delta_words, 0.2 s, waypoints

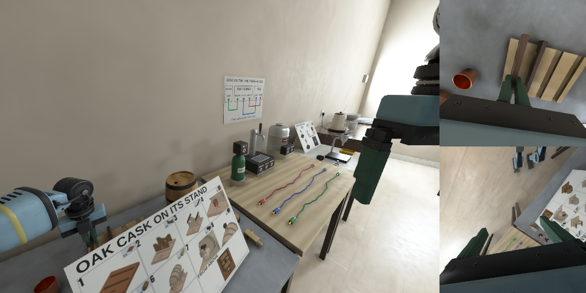R 247 127 173, 0 100 0, -100 0 0, 110. L -440 493 397, -1 100 -1, 77 1 63, 9. Base. Camera 564, 0 34 94, 100 0 0

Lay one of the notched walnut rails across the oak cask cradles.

R up 1 near 1 tipaway 0 L left 12 up 36 near 62 tipaway 0 close 9 B500500500
